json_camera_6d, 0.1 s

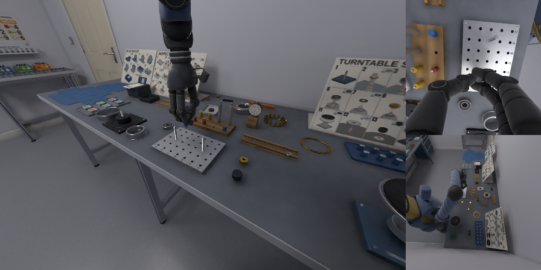R -53 -58 481, 5 84 53, -53 48 -70, 0, tips 0 -5 174, 15 6 176, -15 4 175. Base. Head -3 34. Camera 315, 0 -83 -56
{"arm": {"position": [-0.053, -0.058, 0.481], "rotation": [0.845, 0.250, -0.472, -0.532, 0.475, -0.701], "gripper": 0.000, "thumb": [0.000, -0.005, 0.174], "index": [0.015, 0.006, 0.176], "middle": [-0.015, 0.004, 0.175]}, "base": [0.000, 0.000, 0.000], "head": [-0.053, 0.594]}

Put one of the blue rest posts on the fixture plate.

{"arm": {"position": [-0.054, -0.059, 0.482], "rotation": [0.910, 0.172, -0.377, -0.410, 0.509, -0.757], "gripper": 0.000, "thumb": [0.000, 0.005, 0.169], "index": [0.015, -0.002, 0.172], "middle": [-0.015, -0.003, 0.173]}, "base": [0.000, 0.000, 0.000], "head": [-0.053, 0.594]}
